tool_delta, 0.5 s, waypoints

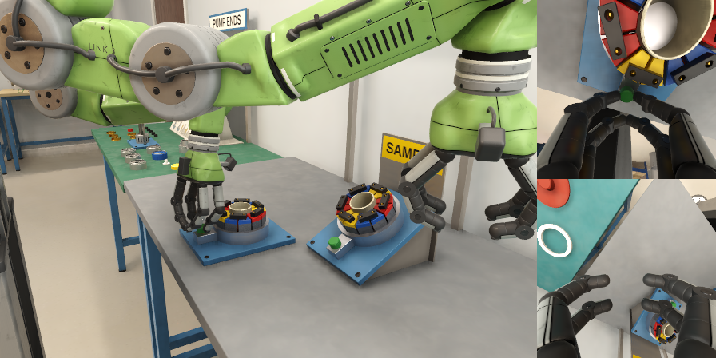R 211 184 398, 5 99 13, -93 1 36, 40, tips 18 -28 131, 18 28 131, -18 27 130, -18 -27 130. L -148 331 730, -14 98 -15, 75 0 -67, 15, tips 18 15 146, 18 -16 146, -18 -6 142, -18 6 142. Base. Camera 1263, 0 31 95, 100 1 0

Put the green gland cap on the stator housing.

R500500500500500500499t500500500i500500500m500500500r500500500 L500500498500500500485t500487495i500518493m500508496r500492496 B500500500
